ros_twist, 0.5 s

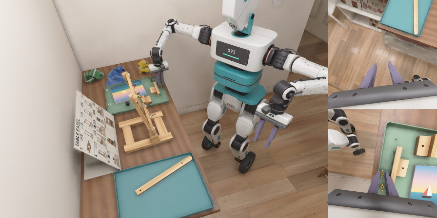R 308 -440 34, 0 0 -100, 86 -51 0, 18. L 490 381 208, 26 -1 -97, -4 -100 0, 42. Base. Camera 1194 553 1042, -48 -54 -69, -69 72 -9

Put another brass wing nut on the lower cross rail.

right_twist: {linear: {x: 0.000, y: 0.000, z: -0.003}, angular: {x: 0.00, y: 0.00, z: 0.00}}
right_gripper: {position: 0.021}
left_twist: {linear: {x: 0.000, y: 0.000, z: 0.000}, angular: {x: 0.00, y: 0.00, z: 0.00}}
left_gripper: {position: 0.042}
cmd_vel: {linear: {x: 0.000, y: 0.000}, angular: {z: 0.000}}
